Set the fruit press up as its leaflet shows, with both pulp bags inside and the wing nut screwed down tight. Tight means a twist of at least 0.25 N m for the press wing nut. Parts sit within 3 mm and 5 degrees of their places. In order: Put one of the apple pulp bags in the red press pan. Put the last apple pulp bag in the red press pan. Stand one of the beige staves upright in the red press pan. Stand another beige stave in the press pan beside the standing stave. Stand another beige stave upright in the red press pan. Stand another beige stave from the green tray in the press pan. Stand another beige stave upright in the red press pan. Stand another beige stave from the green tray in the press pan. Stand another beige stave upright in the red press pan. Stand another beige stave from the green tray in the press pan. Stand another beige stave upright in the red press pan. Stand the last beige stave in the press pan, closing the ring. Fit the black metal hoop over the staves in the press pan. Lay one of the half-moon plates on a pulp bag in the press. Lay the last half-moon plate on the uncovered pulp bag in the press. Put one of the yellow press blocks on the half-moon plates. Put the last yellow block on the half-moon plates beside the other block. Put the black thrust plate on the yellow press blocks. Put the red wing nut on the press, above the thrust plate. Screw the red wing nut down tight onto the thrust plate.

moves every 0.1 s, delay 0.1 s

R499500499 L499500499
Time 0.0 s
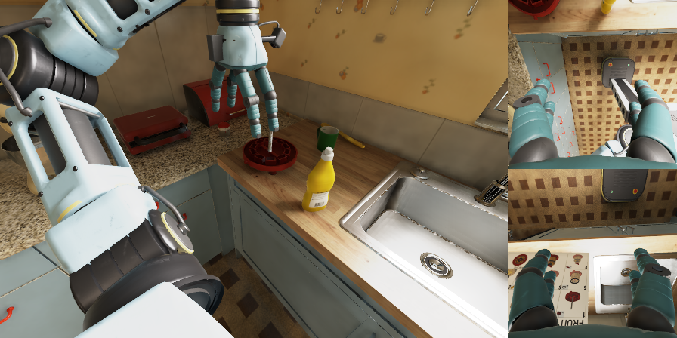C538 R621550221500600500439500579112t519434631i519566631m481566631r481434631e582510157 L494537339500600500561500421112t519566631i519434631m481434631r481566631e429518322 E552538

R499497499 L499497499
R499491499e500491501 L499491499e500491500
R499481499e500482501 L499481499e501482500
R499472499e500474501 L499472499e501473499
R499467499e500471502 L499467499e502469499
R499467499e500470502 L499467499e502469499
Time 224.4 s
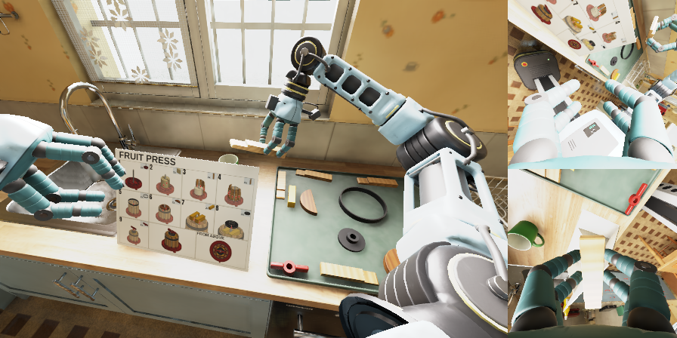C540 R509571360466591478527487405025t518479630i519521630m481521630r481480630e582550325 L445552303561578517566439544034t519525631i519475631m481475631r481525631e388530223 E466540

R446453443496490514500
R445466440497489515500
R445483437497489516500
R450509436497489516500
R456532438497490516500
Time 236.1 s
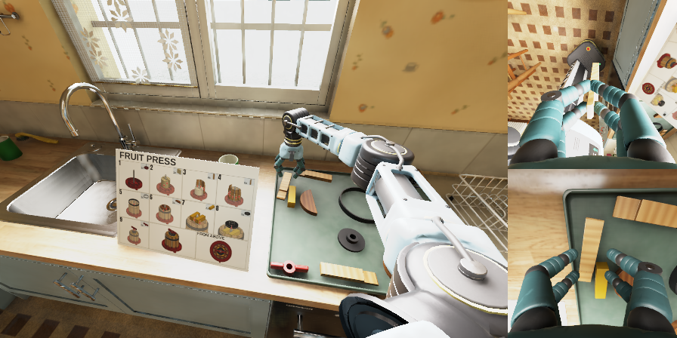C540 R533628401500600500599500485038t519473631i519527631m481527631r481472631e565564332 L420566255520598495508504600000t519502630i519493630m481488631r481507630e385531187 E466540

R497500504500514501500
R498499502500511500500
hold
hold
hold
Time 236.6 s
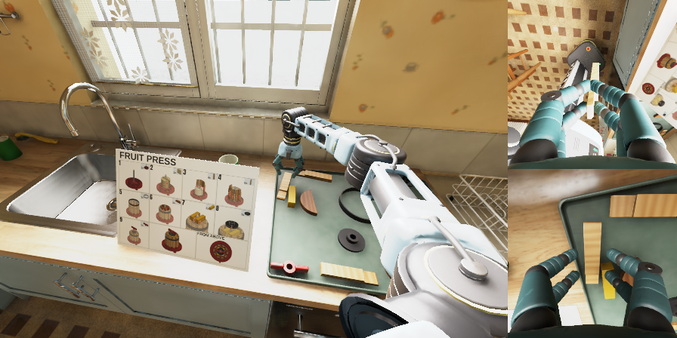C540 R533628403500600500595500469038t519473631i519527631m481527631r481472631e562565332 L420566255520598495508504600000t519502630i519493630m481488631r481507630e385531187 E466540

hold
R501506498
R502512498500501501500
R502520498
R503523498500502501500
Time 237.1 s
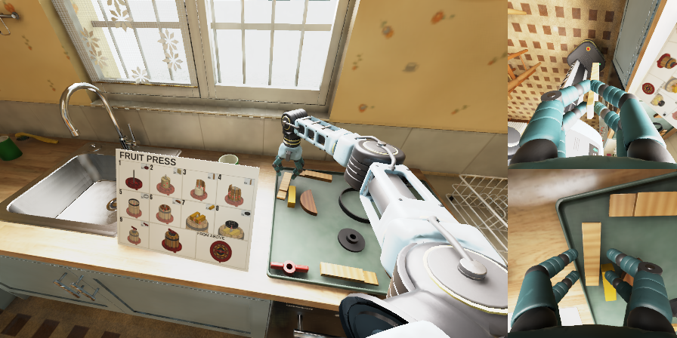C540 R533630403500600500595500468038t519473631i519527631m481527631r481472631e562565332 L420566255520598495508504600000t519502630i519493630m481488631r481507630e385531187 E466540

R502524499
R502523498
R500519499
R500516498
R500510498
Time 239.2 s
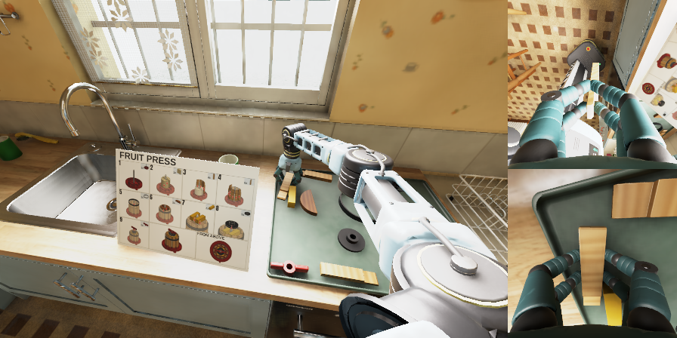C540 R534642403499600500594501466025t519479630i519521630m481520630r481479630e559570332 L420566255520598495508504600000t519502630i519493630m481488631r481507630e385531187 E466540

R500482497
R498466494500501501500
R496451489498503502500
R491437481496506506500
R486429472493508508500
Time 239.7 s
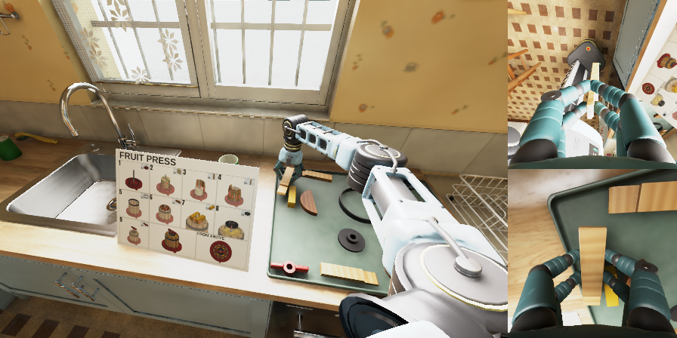C540 R533631401498600499594502465025t519480630i519521630m481520630r481479630e563567331 L420566255520598495508504600000t519502630i519493630m481488631r481507630e385531187 E466540

R483424466491510510500e525474494
R482422462490511511500e522476494
R481421461489512511500
R481421460489512511500
R480421461488511511500
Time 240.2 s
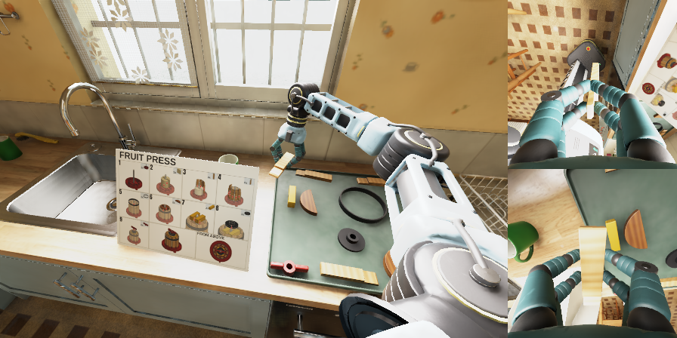C540 R526601388484598490587510451025t519480630i519521630m481520630r481479630e574557329 L420566255520598495508504600000t519502630i519493630m481488631r481507630e385531187 E466540

R480421461488511511500
R480422461487511511500
R479424458486511510500
R476432451485511511500
R471444443485511511500
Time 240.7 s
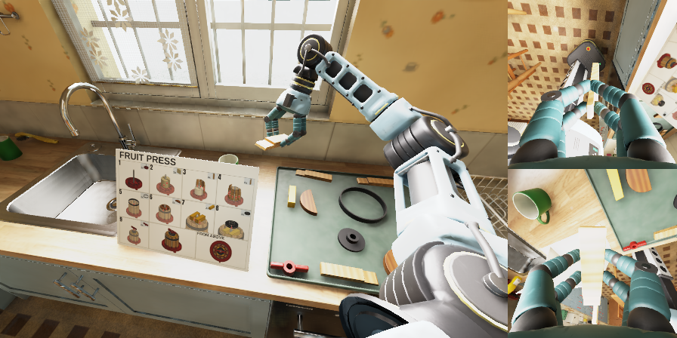C540 R517571373467592479576513437025t519480630i519521630m481520630r481479630e577551327 L420566255520598495508504600000t519502630i519493630m481488631r481507630e385531187 E466540

R466465434485511510500
R463485427484510510500
R461500423484510509500
R460508422484509509500
R462510426484508509500
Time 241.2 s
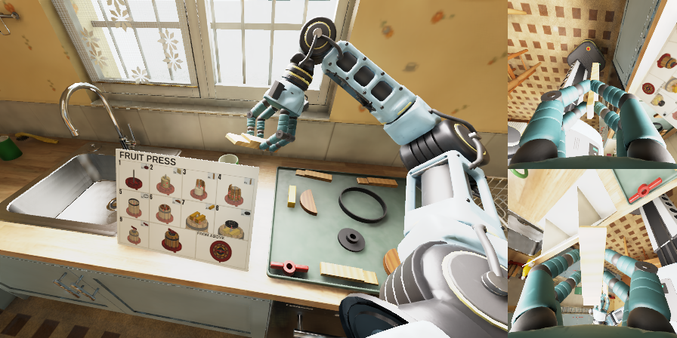C540 R503561347452582469564509424025t519480630i519521630m481520630r481479630e583551324 L420566255520598495508504600000t519502630i519493630m481488631r481507630e385531188 E466540

R466511432485507508500
R473508446488506506500e511502491
R481506461491504505500e507499494
R489503477
hold
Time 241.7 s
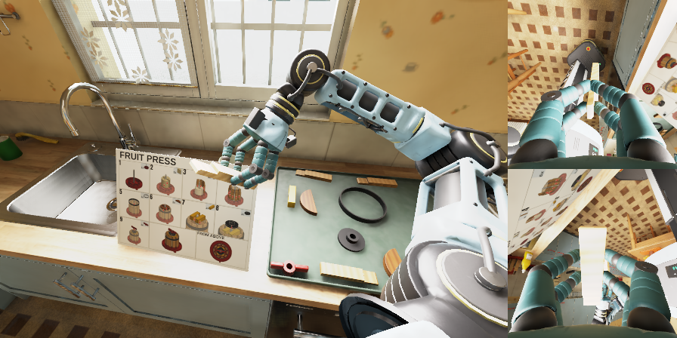C540 R491565324443573462557501418025t519480630i519521630m481520630r481479630e589553320 L420566255520598495508504600000t519502630i519493630m481488631r481507630e385531188 E466540

Rt500521491m500466482
hold
hold
B502503500
R501499499 B509512499
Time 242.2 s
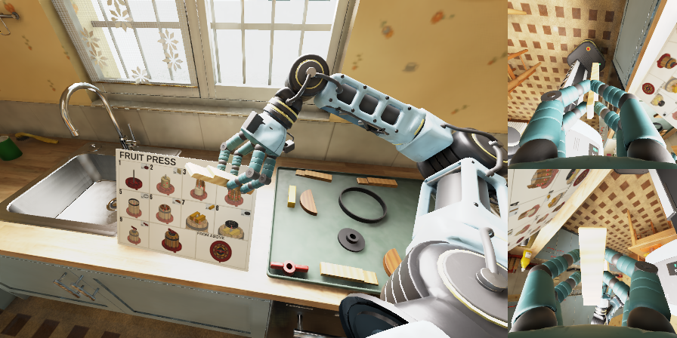C540 R490565323442571461556501417025t519480630i519521630m481520630r481479630e590553320 L420566255520598495508504600000t519502630i519493630m481488631r481507630e385531188 E466540

B519524497
B528535496
B533542496
B534544496
B531541495
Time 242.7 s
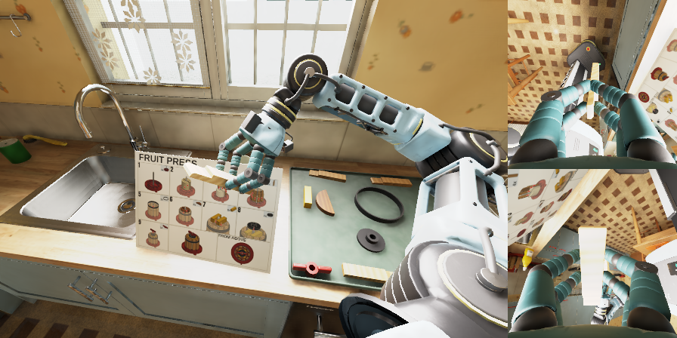C540 R489565322442571461557501418025t519480630i519521630m481520630r481479630e592553320 L420566255520598495508504600000t519502630i519493630m481488631r481507630e388531187 E466540

B525533496
B516522498
hold
B501501500
B500499500
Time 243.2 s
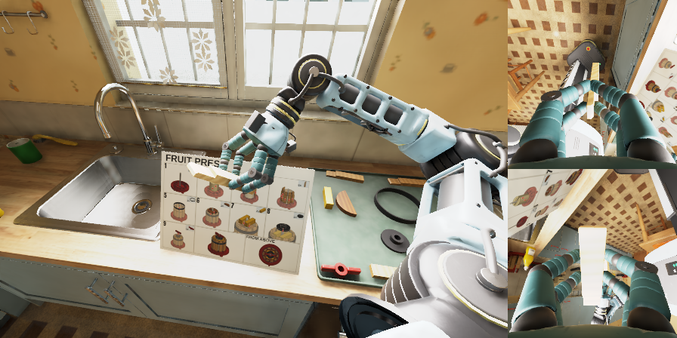C540 R491565322442571461556501417025t519480630i519521630m481520630r481479630e592552319 L421566255520598495508504600000t519502630i519493630m481488631r481507630e387531188 E466540

B501501499
B502502499
B502503500
B502503500
B503503500
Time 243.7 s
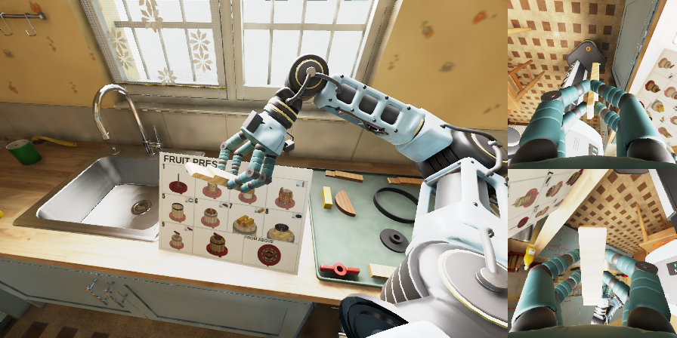C540 R490565323442571460557500418025t519480630i519521630m481520630r481479630e590553320 L420566255520598495508504600000t519502630i519493630m481488631r481507630e386531188 E466540

B503504500
B503504499
B503505499
B504505500
B505506500
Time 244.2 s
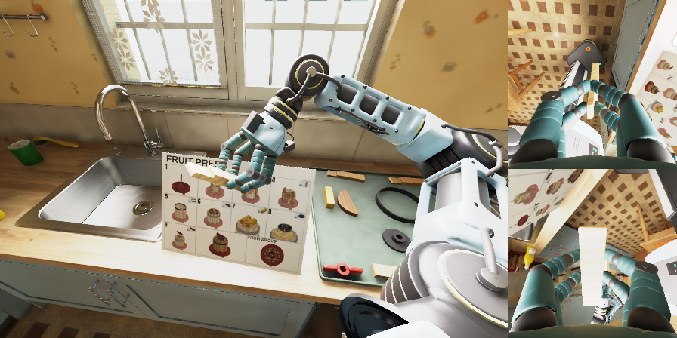C540 R490565323442571461556501417025t519480630i519521630m481520630r481479630e590553320 L420566255520598495508504600000t519502630i519493630m481488631r481507630e385531188 E466540

B505506499
B505506499
B505506499
B505507499
B505508499
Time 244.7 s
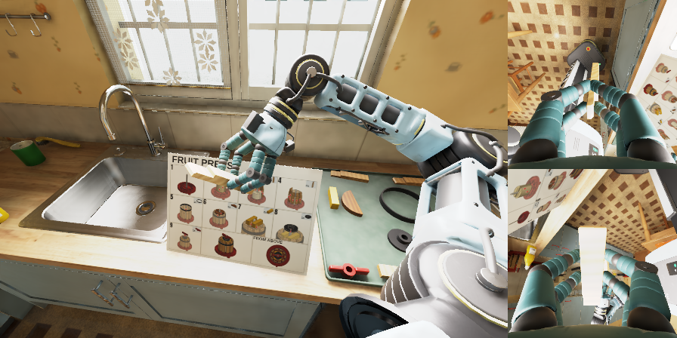C540 R490565323442571461556501417025t519480630i519521630m481520630r481479630e590553320 L420566255520598495508504600000t519502630i519493630m481488631r481507630e385531188 E466540

B506508499
B506508499
B506508500
B507508500
B507508499
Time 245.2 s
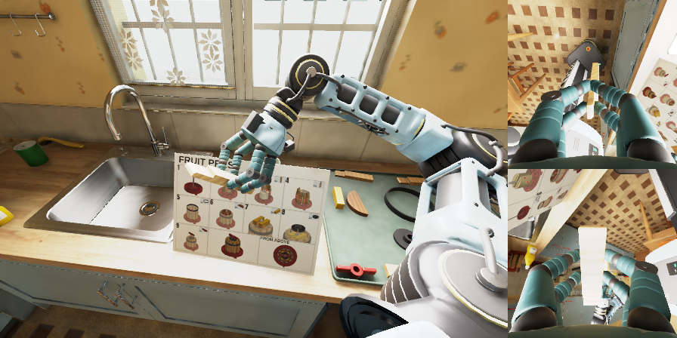C540 R490565323442571461556501417025t519480630i519521630m481520630r481479630e590553320 L420566255520598495508504600000t519502630i519493630m481488631r481507630e386531188 E466540

B507509499
B506509499
B507509499
B507509499
B507509499
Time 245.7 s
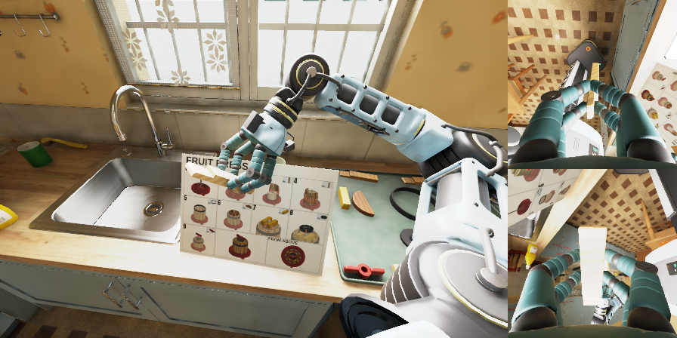C540 R490565323442571461556501417025t519480630i519521630m481520630r481479630e590553320 L420566255520598495508504600000t519502630i519493630m481488631r481507630e386531188 E466540

Rt500521492m500466481 B507509499
B507509499
B507509499
B506509499
B506509499
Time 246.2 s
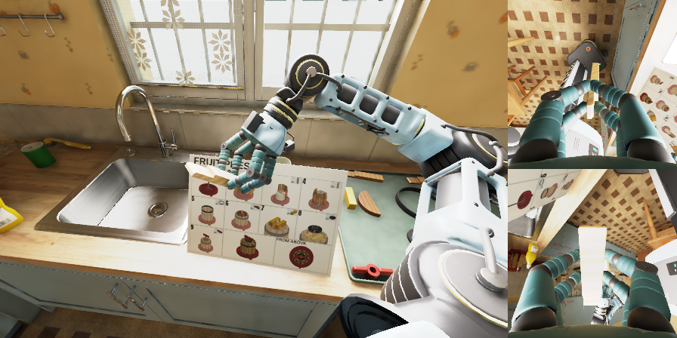C540 R490565323442571461556501417025t519479630i519521630m481520630r481479630e590553320 L420566255520598495508504600000t519502630i519493630m481488631r481507630e386531188 E466540

B507508499
B507508499
B506508499
B506508499
B506508499
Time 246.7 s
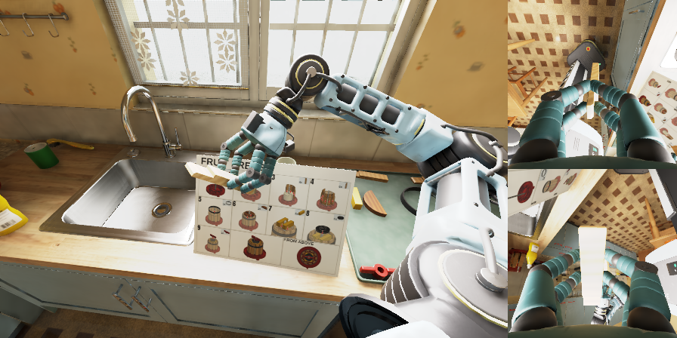C540 R490565323442571461556501417025t519479630i519521630m481520630r481479630e590553320 L420566255520598495508504600000t519502630i519493630m481488631r481507630e385531188 E466540

B506507499
B505507499
B505507500
B505506500
B505506499
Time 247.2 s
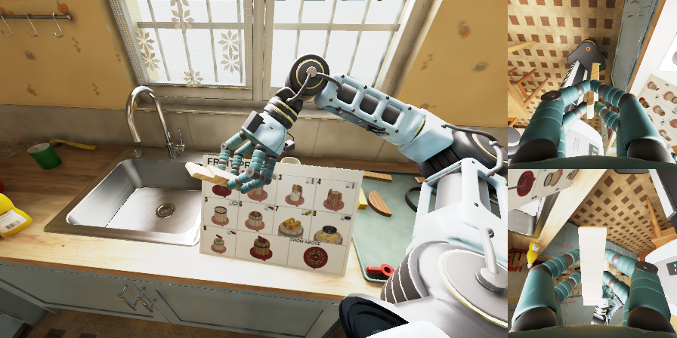C540 R490565323442571461556501417025t519479630i519521630m481520630r481479630e590553320 L420566255520598495508504600000t519502630i519493630m481488631r481507630e385531188 E466540

B504506499
B504505499
B503504500
B503504500
B503504500
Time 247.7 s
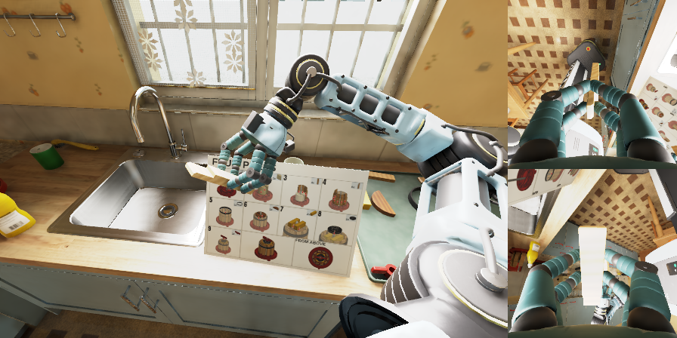C540 R490565323442571461556501417025t519479630i519521630m481520630r481479630e590553320 L420566255520598495508504600000t519502630i519493630m481488631r481507630e386531188 E466540

B503503499
B502503499
B502502500
B501502500
hold
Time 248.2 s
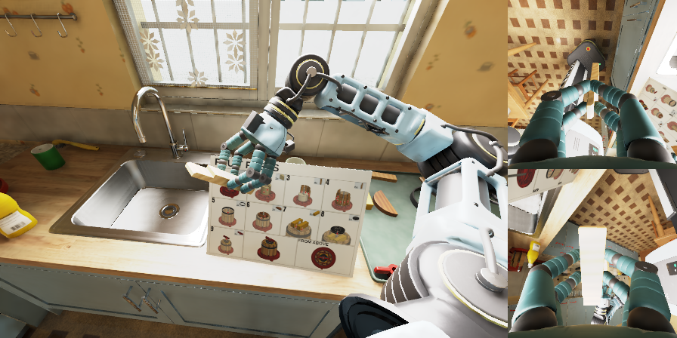C540 R490565323442571461556501417025t519479630i519521630m481520630r481479630e590553320 L420566255520598495508504600000t519502630i519493630m481488631r481507630e385531188 E466540

hold
B502502500
B508510499
B517522498
B526534496
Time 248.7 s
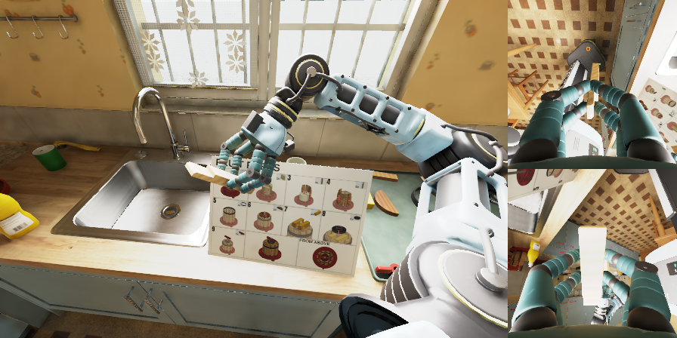C540 R490565323441571461556501417025t519479630i519521630m481520630r481479630e588553320 L420565255519598495508504600000t519502630i519493630m481488631r481507630e384531188 E466540

B532542496
B535545495
B533542496
B527535496
B518524497
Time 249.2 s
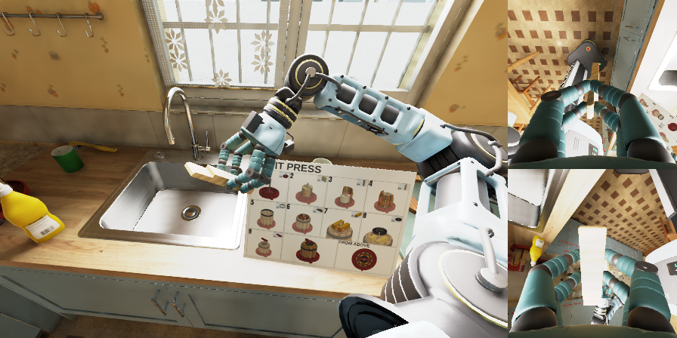C540 R490565323442571461556500417025t519479630i519521630m481520630r481479630e594553320 L421566255521598495508504600000t519502630i519493630m481488631r481507630e390531188 E466540

B509511498
hold
hold
B500501500
hold
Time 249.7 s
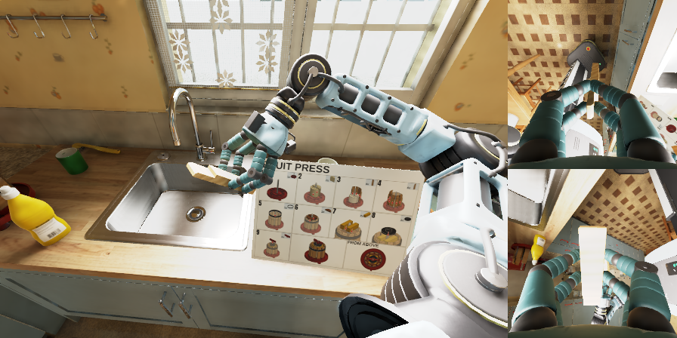C540 R490565322441571461556501417025t519479630i519521630m481520630r481479630e589553319 L420565255520598495508504600000t519502630i519493630m481488631r481507630e384531188 E466540

B502503500
B503503500
B503504500
Rt500520493i500465482r500535481 B502504500
B503504499
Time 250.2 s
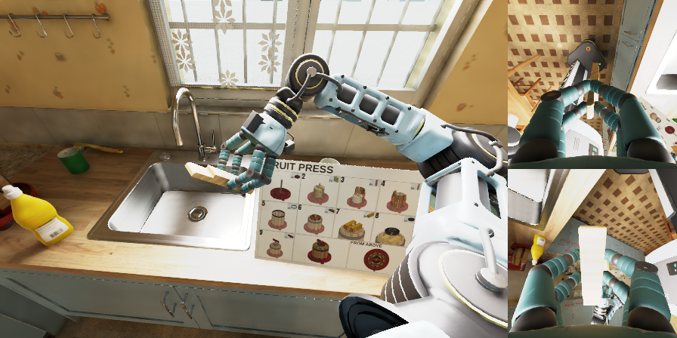C540 R490565323442571461556501417025t519479630i519521630m481520630r481479630e590553320 L420566255520598495508504600000t519502630i519493630m481488631r481507630e386531188 E466540

B504504499
B504505500
B504506500
B504506499
B505506499
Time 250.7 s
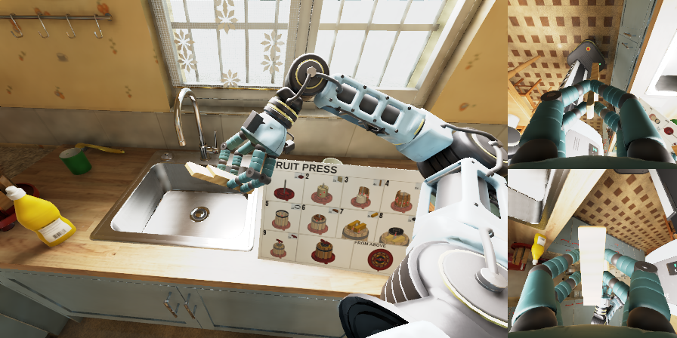C540 R490565323442571461556501417026t519479630i519521630m481520630r481479630e590553320 L420566255520598495508504600000t519502630i519493630m481488631r481507630e386531188 E466540

B505506499
B506507499
B506507499
B506508500
B506508500
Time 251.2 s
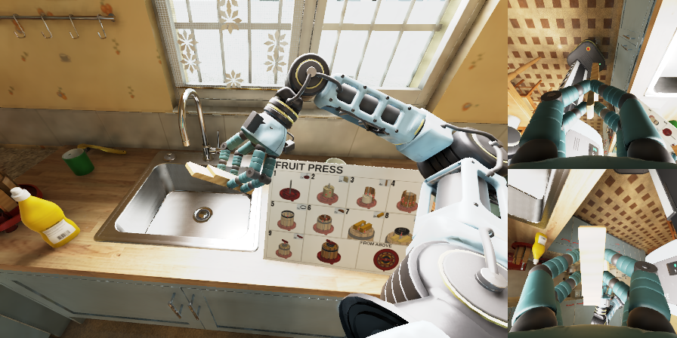C540 R490565323442571461556501417026t519479630i519521630m481520630r481479630e590553320 L420566255520598495508504600000t519502630i519493630m481488631r481507630e385531188 E466540

B506508499
B506508499
B506509499
B507509499
B507509499
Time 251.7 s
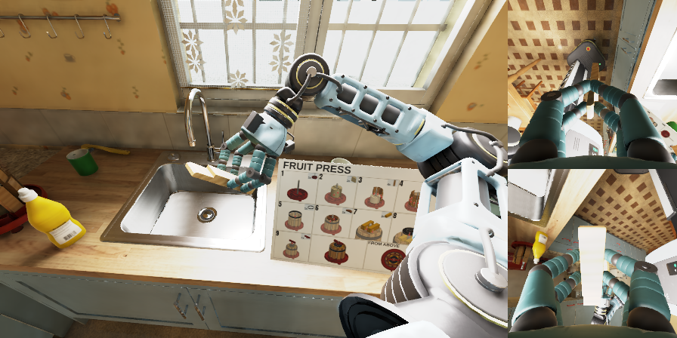C540 R490565323442571461556501417026t519479630i519521630m481520630r481479630e590553320 L420566255520598495508504600000t519502630i519493630m481488631r481507630e386531188 E466540

B507509499
B507509499
B507509499
B507509499
B507509499
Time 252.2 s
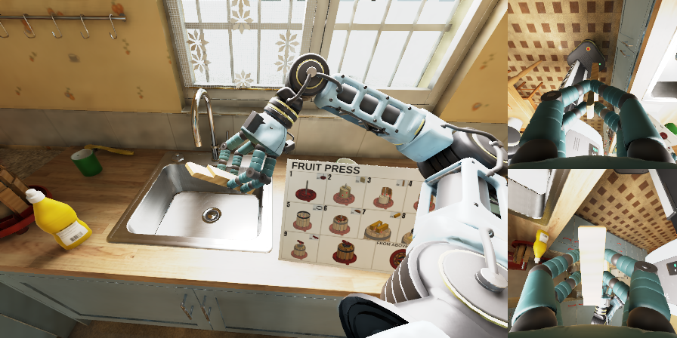C540 R490565323442571461556501417026t519479630i519521630m481520630r481479630e590553320 L420566255520598495508504600000t519502630i519493630m481488631r481507630e386531188 E466540

B506508499
B506508499
B507509499
B507509499
B506508499
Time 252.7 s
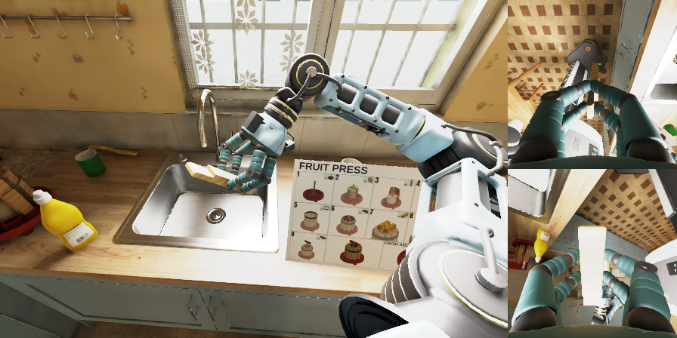C540 R490565323442571461556501417026t519479630i519521630m481520630r481479630e590553320 L420566255520598495508504600000t519502630i519493630m481488631r481507630e385531188 E466540

B506508499
B506508499
B506508499
B506507499
B506507500
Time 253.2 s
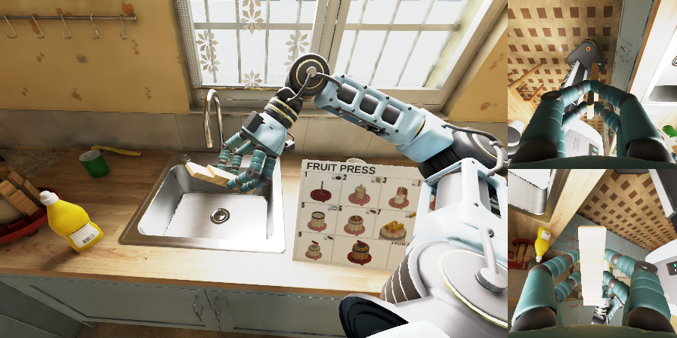C540 R490565323442571461556501417026t519479630i519521630m481520630r481479630e590553320 L420566255520598495508504600000t519502630i519493630m481488631r481507630e386531188 E466540

B505507500
B505507499
B505506499
B504505499
B503505500
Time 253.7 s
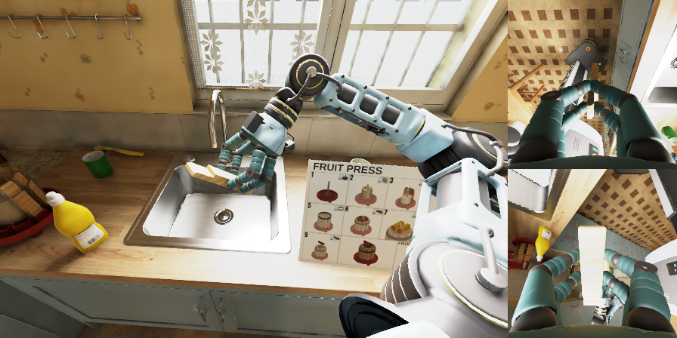C540 R490565323442571461556501417026t519479630i519521630m481520630r481479630e590553320 L420566255520598495508504600000t519502630i519493630m481488631r481507630e386531188 E466540

B503505500
B504505500
B503504499
B503503499
B502503500
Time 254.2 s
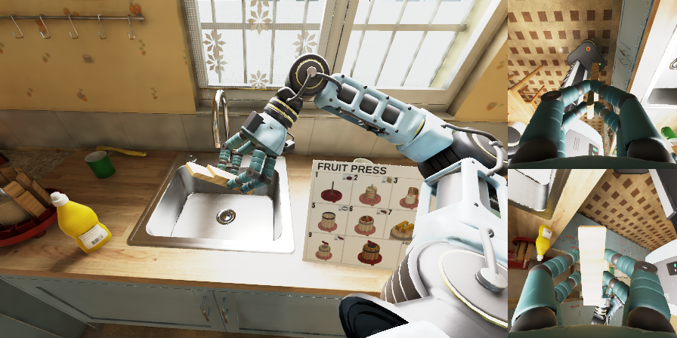C540 R490565323442571461556501417026t519479630i519521630m481520630r481479630e590553320 L420566255520598495508504600000t519502630i519493630m481488631r481507630e386531188 E466540

B502502500
B501502500
hold
hold
B502501499
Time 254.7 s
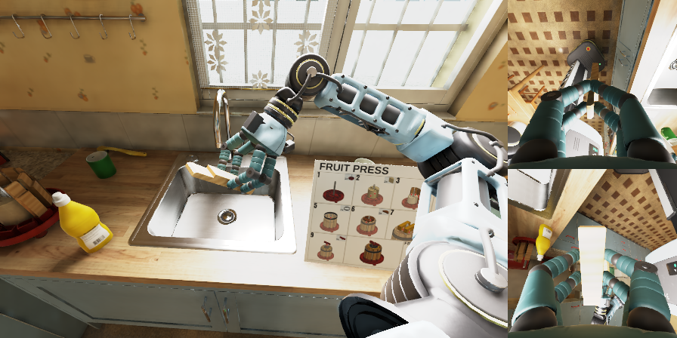C540 R490565323442571461556501417026t519479630i519521630m481520630r481479630e590553320 L420566255520598495508504600000t519502630i519493630m481488631r481507630e385531188 E466540

B507508499
B515520498
B524532497
B531540496
B534544495
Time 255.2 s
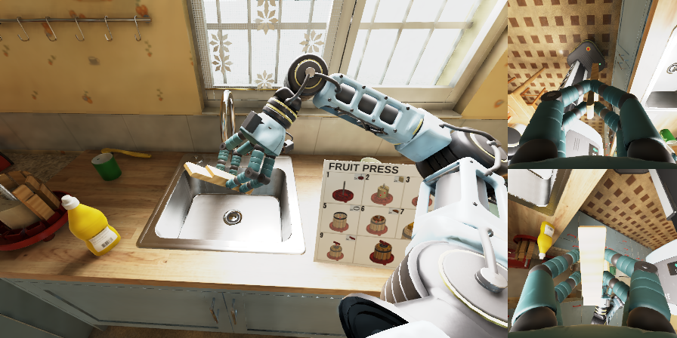C540 R489565323441571461556501417026t519479630i519521630m481520630r481479630e586553320 L419565255519598495508504600000t519502630i519493630m481488631r481507630e382531187 E466540

B533543495
B528536496
B520525497
B509512499
hold
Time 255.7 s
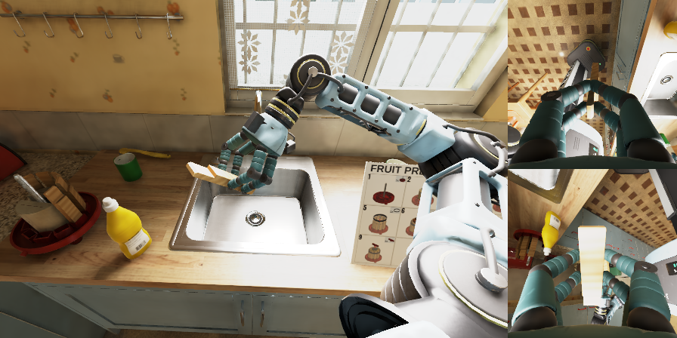C540 R491565322442571461556500417026t519479630i519521630m481520630r481479630e593552319 L421566255521598495508504600000t519502630i519493630m481488631r481507630e389531187 E466540

B500500500
hold
B501501500
B502502500
B503503500
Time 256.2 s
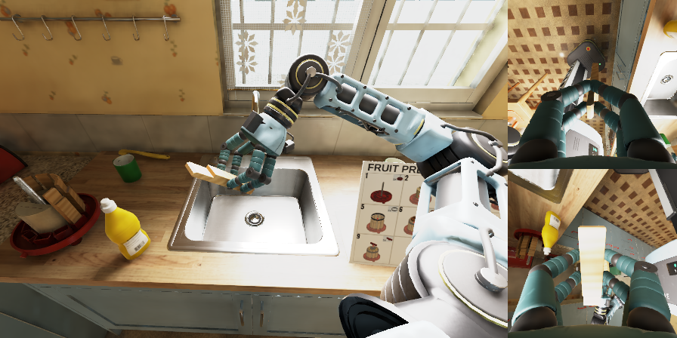C540 R490565323442571460557501418026t519479630i519521630m481520630r481479630e589553320 L420566255520598495508504600000t519502630i519493630m481488631r481507630e385531188 E466540

B503504499
B503504499
B503504499
B503504500
B503505500
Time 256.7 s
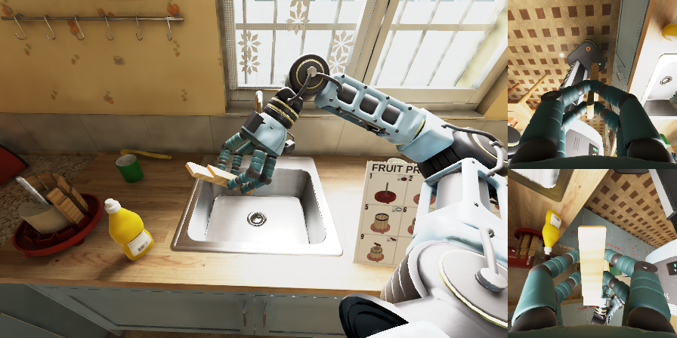C540 R490565323442571461556501417026t519479630i519521630m481520630r481479630e590553320 L420566255520598495508504600000t519502630i519493630m481488631r481507630e385531188 E466540

B504506500
B505506499
B505506499
B505507499
B505507499
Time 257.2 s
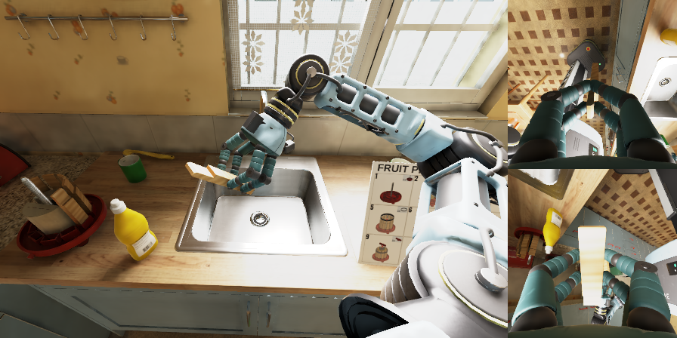C540 R490565323442571461556501417026t519479630i519521630m481520630r481479630e590553320 L420566255520598495508504600000t519502630i519493630m481488631r481507630e386531188 E466540

B506507499
B506507500
B506508499
B506508499
B506509499
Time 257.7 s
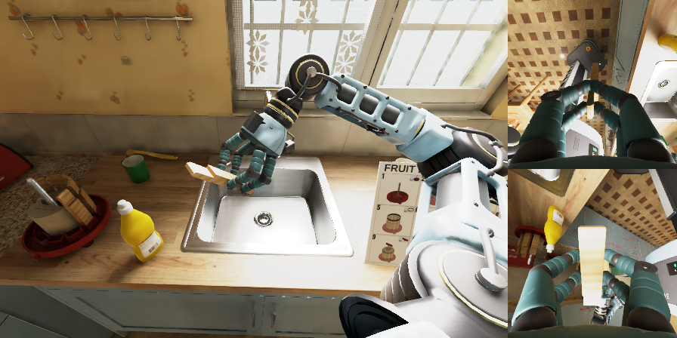C540 R490565323442571461556501417026t519479630i519521630m481520630r481479630e590553320 L420566255520598495508504600000t519502630i519493630m481488631r481507630e386531187 E466540

B506509499
B507509499
B507508499
B507508499
B507509499
